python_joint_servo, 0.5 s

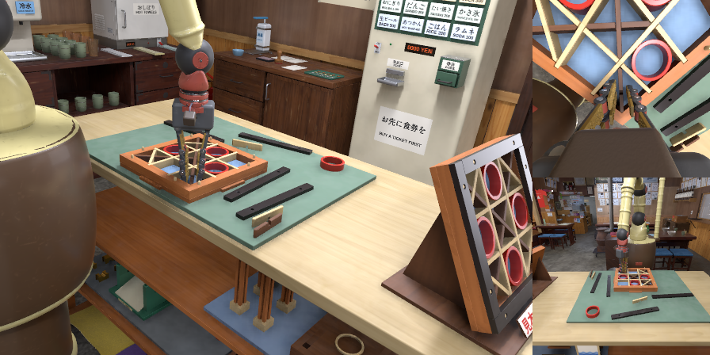R joints 22 3 54 104 2 19 -69, 402 -147 49, 0 1 -100, 71 -70 -1, 20. Torso joints 282. Base. Camera -249 -889 507, 71 56 -42, 65 -76 8
arm.servo_j([0.386, 0.047, 0.944, 1.812, 0.028, 0.338, -1.203])
arm.gripper.move(0.020)
torso.move(0.282)
base.move(0.000, 0.000, 0.000)

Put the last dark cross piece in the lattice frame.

arm.servo_j([0.388, 0.026, 0.932, 1.825, 0.027, 0.356, -1.204])
arm.gripper.move(0.017)
